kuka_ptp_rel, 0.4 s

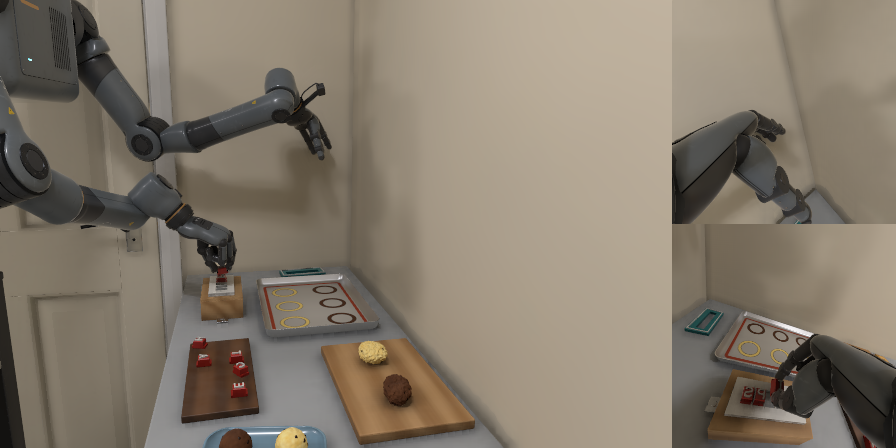R joints 17 13 -79 84 -27 -67 110, 407 105 102, 12 24 -96, 98 -20 7, 5, tips 16 30 124, 25 60 125, 6 44 65, -13 41 58. L joints 26 11 -11 87 -31 -90 96, 658 324 353, 41 7 -91, -17 -97 -15, 96, tips 17 13 122, 29 -106 123, 6 -107 125, -18 -107 121. Torso joints 945. Camera 548 -963 418, 11 97 -20, 99 -11 1

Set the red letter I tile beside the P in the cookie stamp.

R: PTP_REL {A1 0.01, A2 -0.93, A3 -0.27, A4 -2.00, A5 -0.45, A6 0.78, A7 0.77}
R: GRIP(0.0)
L: PTP_REL {A1 -0.07, A2 0.09, A3 0.15, A4 0.01, A5 0.14, A6 0.14, A7 -0.06}
